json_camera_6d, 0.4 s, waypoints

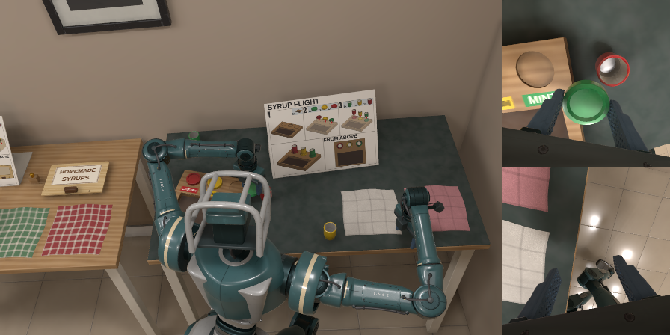R 507 222 1641, 9 65 76, 39 67 -63, 70. L 2 75 1857, 10 65 75, 80 40 -45, 57. Base. Camera 1547, -10 -65 -76
{"right": {"position": [0.507, 0.222, 1.641], "rotation": [0.915, -0.355, 0.189, 0.391, 0.675, -0.626], "gripper": 0.070}, "left": {"position": [0.002, 0.075, 1.857], "rotation": [0.597, -0.647, 0.474, 0.796, 0.401, -0.454], "gripper": 0.057}, "base": [0.000, 0.000, 0.000]}

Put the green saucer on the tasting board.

{"right": {"position": [0.507, 0.222, 1.640], "rotation": [0.915, -0.356, 0.188, 0.391, 0.675, -0.626], "gripper": 0.080}, "left": {"position": [-0.049, 0.057, 1.906], "rotation": [0.539, -0.673, 0.507, 0.836, 0.355, -0.418], "gripper": 0.054}, "base": [0.000, 0.000, 0.000]}
